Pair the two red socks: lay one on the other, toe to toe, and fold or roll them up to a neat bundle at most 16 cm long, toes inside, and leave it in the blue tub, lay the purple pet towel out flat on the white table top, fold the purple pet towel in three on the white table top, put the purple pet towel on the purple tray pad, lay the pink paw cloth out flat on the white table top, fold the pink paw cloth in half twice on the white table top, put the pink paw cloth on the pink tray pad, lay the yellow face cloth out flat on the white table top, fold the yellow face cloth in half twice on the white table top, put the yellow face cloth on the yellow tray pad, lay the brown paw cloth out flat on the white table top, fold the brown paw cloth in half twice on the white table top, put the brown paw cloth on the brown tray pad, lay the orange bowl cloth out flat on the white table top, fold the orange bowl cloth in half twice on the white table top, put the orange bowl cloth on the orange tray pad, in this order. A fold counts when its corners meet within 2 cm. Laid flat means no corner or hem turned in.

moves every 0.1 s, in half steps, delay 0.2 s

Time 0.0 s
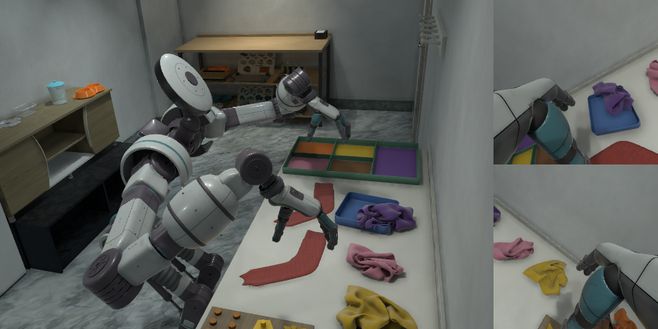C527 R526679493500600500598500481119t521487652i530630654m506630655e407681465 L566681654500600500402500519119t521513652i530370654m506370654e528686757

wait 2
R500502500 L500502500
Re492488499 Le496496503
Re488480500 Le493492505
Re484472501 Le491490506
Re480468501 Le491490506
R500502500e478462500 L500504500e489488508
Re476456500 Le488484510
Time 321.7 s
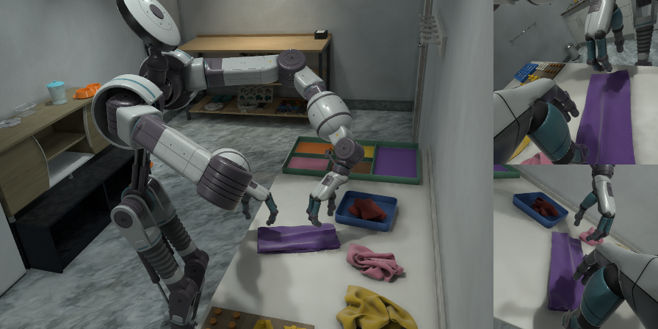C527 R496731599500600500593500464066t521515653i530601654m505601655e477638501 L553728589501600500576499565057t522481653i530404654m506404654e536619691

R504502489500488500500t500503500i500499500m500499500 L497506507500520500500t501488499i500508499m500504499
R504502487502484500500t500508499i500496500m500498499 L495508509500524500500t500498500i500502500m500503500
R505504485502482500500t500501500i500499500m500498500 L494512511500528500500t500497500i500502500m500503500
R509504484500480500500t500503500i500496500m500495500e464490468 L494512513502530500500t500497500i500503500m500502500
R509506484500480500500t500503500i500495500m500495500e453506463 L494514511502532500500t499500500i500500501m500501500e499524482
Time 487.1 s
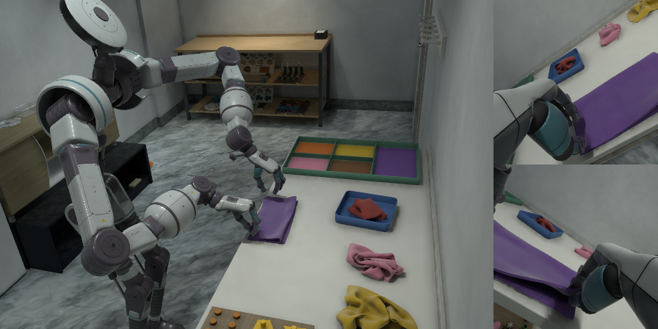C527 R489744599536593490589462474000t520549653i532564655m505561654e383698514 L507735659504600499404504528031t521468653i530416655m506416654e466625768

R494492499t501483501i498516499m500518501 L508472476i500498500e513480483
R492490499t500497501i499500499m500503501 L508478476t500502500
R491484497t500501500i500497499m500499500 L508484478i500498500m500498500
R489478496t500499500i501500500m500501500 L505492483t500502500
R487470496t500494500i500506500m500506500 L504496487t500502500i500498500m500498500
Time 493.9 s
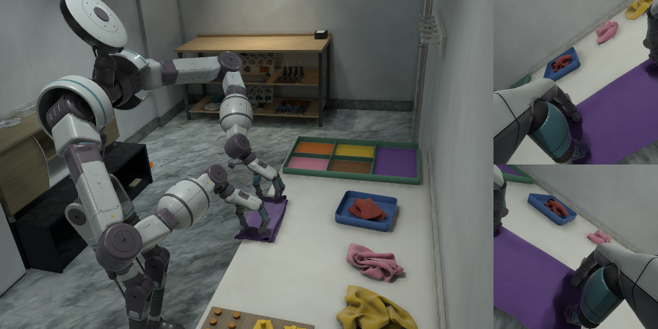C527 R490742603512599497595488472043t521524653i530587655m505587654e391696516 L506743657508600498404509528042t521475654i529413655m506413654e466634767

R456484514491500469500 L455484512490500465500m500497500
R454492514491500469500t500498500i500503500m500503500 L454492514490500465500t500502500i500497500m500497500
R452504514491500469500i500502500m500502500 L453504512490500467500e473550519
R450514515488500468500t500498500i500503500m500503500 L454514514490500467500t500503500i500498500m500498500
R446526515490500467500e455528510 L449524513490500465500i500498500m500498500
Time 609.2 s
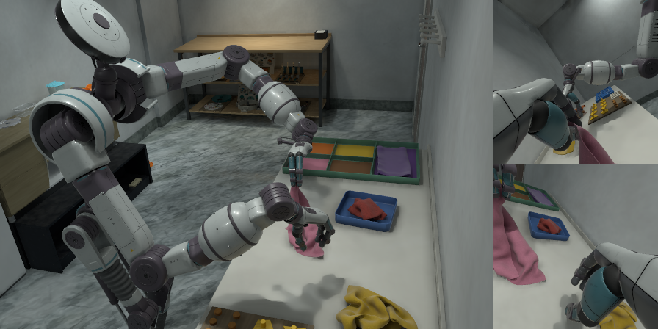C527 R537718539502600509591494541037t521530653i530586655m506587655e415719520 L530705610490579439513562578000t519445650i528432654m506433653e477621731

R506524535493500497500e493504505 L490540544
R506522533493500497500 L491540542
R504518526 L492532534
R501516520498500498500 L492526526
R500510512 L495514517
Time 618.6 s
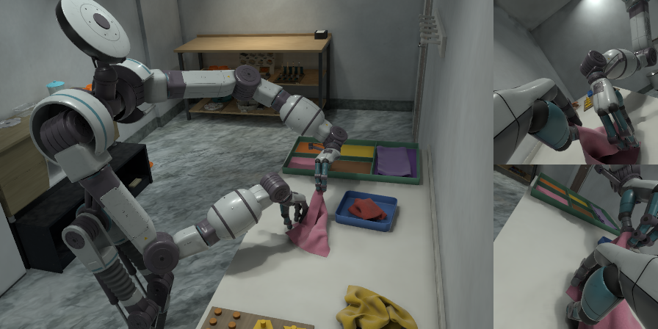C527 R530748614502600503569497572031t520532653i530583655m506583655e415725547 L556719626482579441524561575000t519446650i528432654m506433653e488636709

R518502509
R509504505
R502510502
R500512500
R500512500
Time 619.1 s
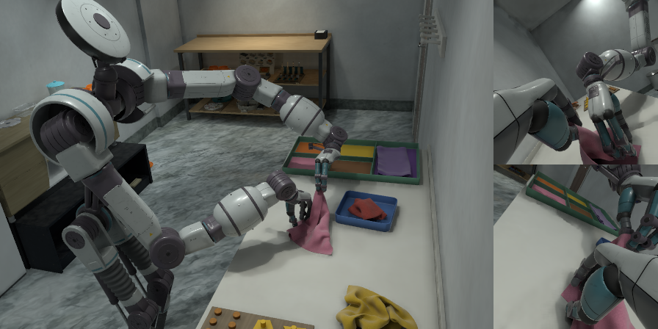C527 R534749616502600503569497572031t521532654i530583655m506583655e418724550 L556719626482579441524561575000t519446650i528432654m506433653e488636709

hold
hold
hold
Rt500502500i500499500m500499500
hold
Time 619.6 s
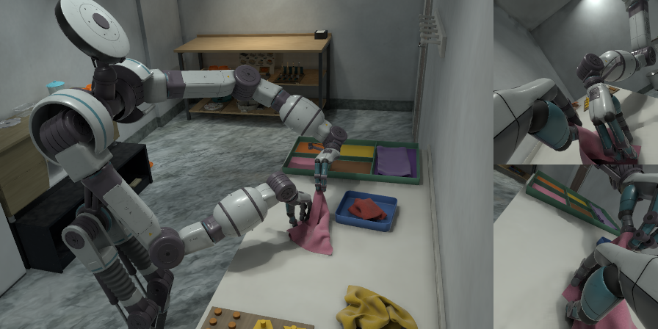C527 R534750616502600502569497572031t521532653i530583655m506583655e418724550 L556719626482579441524561575000t519446650i528432654m506433653e488636709

Rt501509498i500495499m500497499
Rt502518495i500490497m500494498
Rt502522494i500487497m500493498
Rt502520494i500488497m500493498
Rt502518493i500488496m500493497
Rt501512496i500491497m500494498
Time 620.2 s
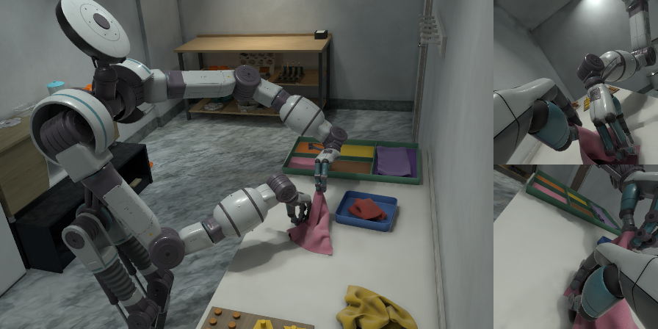C527 R534750616502600502569497572000t523553648i530570652m506575653e418724550 L556719626482579441524561575000t519446650i528432654m506433653e488636709

Rt500507498i500493498m500496500
Rt498485506i500507503m500505504
Rt499488505i500506502m500506503
Rt500499501i499499500m500501501
Rt502516494i499488496m500494498
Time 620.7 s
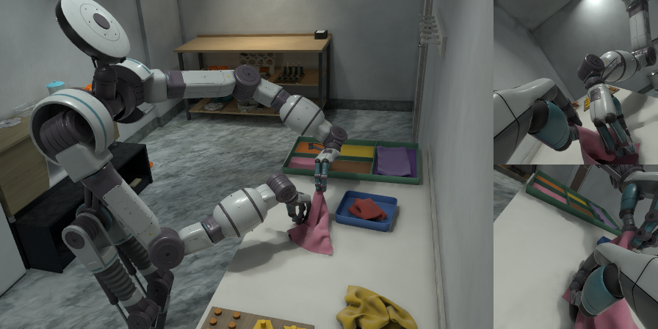C527 R534750616502600503569496572005t522549651i530573654m506574653e418724550 L556719626482579441524561575000t519446650i528432654m506433653e488636709

Rt503526489i499482493m500490496
hold
Rt503517493i500487495
hold
Rt503517493i500486495m501497500
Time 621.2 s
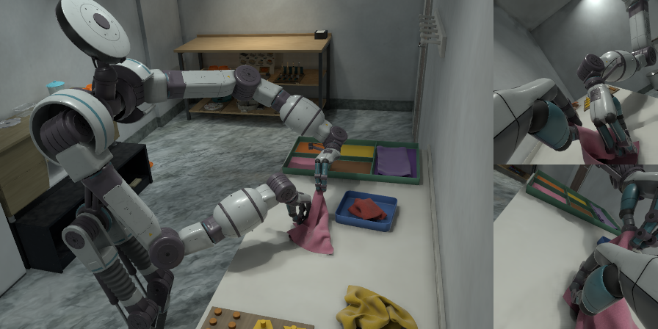C527 R534750616502600503569497572000t521557648i529569652m506567651e418724550 L556719626482579441524561575000t519446650i528432654m506433653e488636709

Rt500490505i500504502m500504504
Rt500493505i500501502m500501504
Ri500500501m499499502
Rt500500502i500497501m500496501
Rt500502501i500495500m500495500
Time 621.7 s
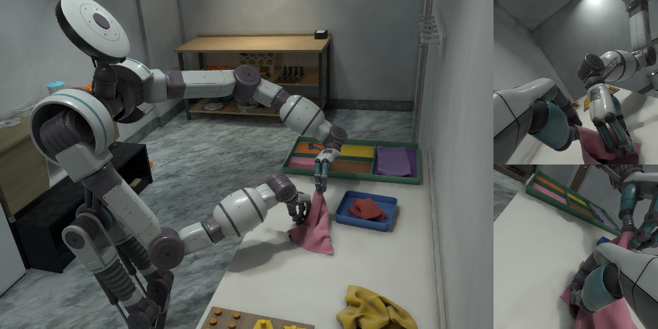C527 R534750616502600503569496572000t521553653i530571655m506568654e418724550 L556719626482579441524561575000t519446650i528432654m506433653e488636709

Ri500495500m500495500
Ri500493500m500495500
Ri500492499
R498504498t500505498m500497499
R497498496t502518493i499486494m501493496
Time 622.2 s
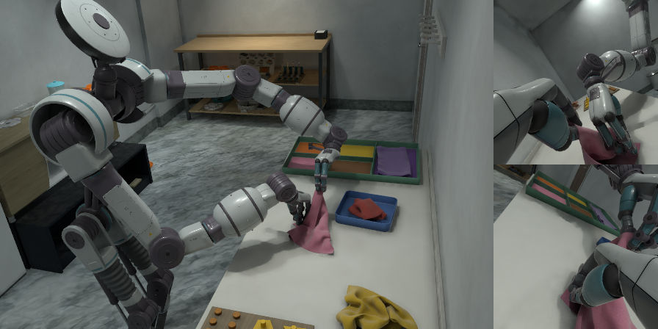C527 R534750617503600503569496572000t521553654i530568656m506562655e418724550 L556719626482579441524561575000t519446650i528432654m506433653e488636709

R495490497t503530487i498479490m501490494
R493480497t504534485i498477489m501489494
R489472498t505533485
R485472497
R481472493
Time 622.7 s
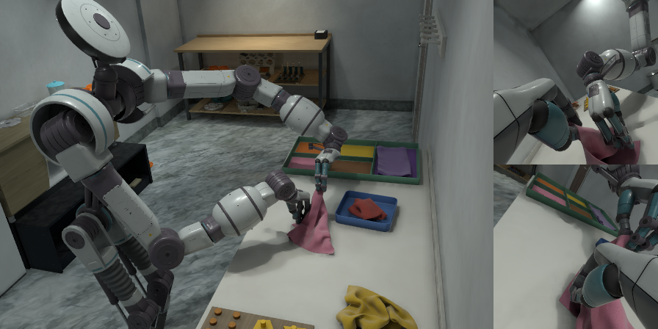C527 R533746616502600503569496572000t520556653i529566655m505560654e417724549 L556719626482579441524561575000t519446650i528432654m506433653e488636709

R478476492
R476476490e491502483
R474480488
R474484488
R476492492t501498500i499498499m501503500
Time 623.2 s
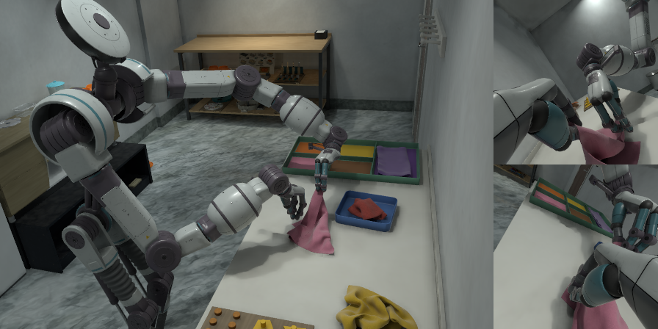C527 R527739613503600503569496572000t520556653i530566655m505560654e415725546 L556719626482579441524561575000t519446650i528432654m506433653e488636709

R483494495t501496500m501504500
hold
hold
R500500500t503516494i500488495m500496498
Rt503519493i499486495m501495498
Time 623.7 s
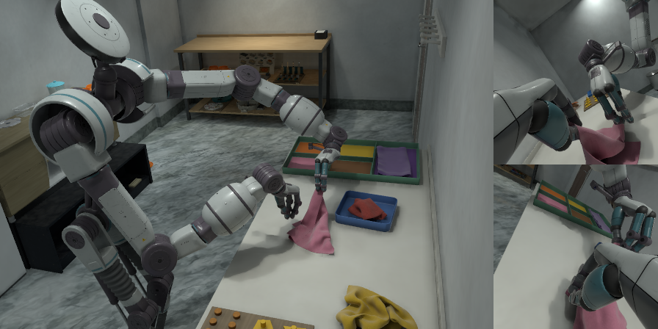C527 R523738612502600503569497572000t520551653i530566655m506564654e412726544 L556719626482579441524561575000t519446650i528432654m506433653e488636709

Rt503521492i499485494m501494497
Rt503518493i499487495m501495498
Rt503514495i500489496m500497499
Ri500490496
Rt503512496
Rt502510497i499492497m500498499
Rt502511497
Rt502511496
Rt502508497i499494497m500499499
Rt502506498i499495498
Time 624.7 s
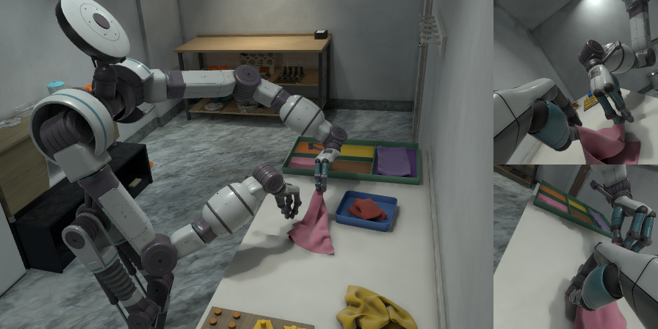C527 R523738612502600503569497572000t520554653i530565655m506563653e412726544 L556719626482579441524561575000t519446650i528432654m506433653e488636709

Rt502511496i499491496m500498498
Rt503517494i499487495m500495498
Rt503518493i499486495
Rt504518493i499486495m501495498
Rt503510497i499491497m501498499
Rt502507497i500493497m501499499
hold
Rt503510497i500492497m500498499
Rt504523491i498484493m500494497
Rt504525490i498483493m500493497
Rt503513495i499489496m500497499
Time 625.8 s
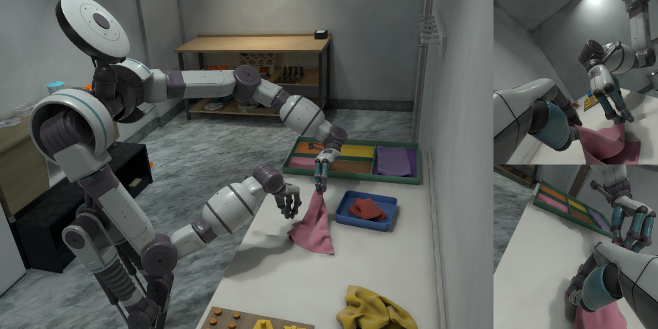C527 R523738612502600503569497572000t520553653i531565655m506563654e412726544 L556719626482579441524561575000t519446650i528432654m506433653e488636709

Rt503511496i501491496
Rt503507497i500493497m501499499
Rt503509497i500492497
Rt503516494i499487495m501496498
Rt504525489i499482492m500493496
Rt504521491i498484493m500494497
Rt504519493i498486494
Rt504520492i498485493
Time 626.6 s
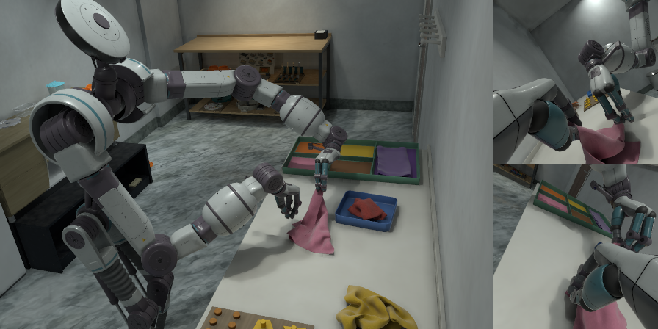C527 R523738612502600503569497572000t520555652i531564655m506562653e412726544 L556719626482579441524561575000t519446650i528432654m506433653e488636709

Rt504519493i499486494
Rt504514494i499489495m501496498
Rt504515494i499488495
hold
Rt505523490i499482492m500493496
hold
Ri499483493m500493497
Rm501494497
Rt505521491i501483493
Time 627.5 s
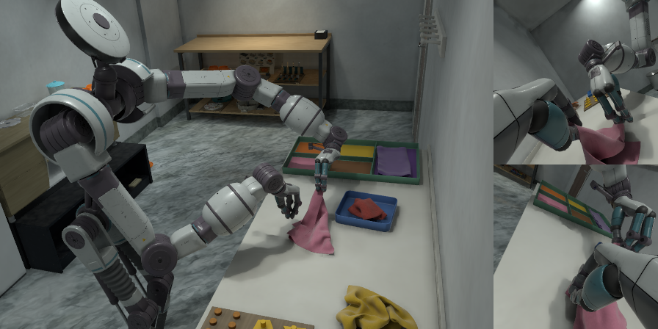C527 R523738612502600503569497572000t519555652i528565655m505562653e412726544 L556719626482579441524561575000t519446650i528432654m506433653e488636709

Rt505517493i501486494m501495497
Rt505518493m501495498
R503500504500502500500t504516494i500488495m501496498
R506502509500504500500t503506497i500495497m500501499
R509504517502506498500t502497500i500501499m500504500
R514506522502508498500t502490501i500507500m500509501
R516508524504510497500t502493501i499503500m500505501
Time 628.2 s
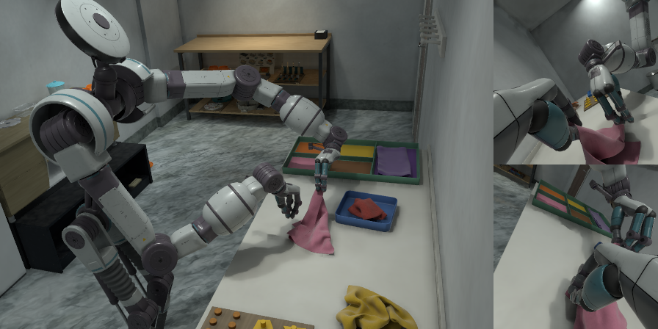C527 R524738613502600503571496571000t520554652i530565654m506564653e413726546 L556719626482579441524561575000t519446650i528432654m506433653e488636709

R520512523503510495500t501492502i500505501m500506501
R522516521503510495500
R523516516501508496500t500494500i500506500m500506500
R522520510502506498500t500497500i500503500m500502500
R524524508t500495500i500505500m500505500
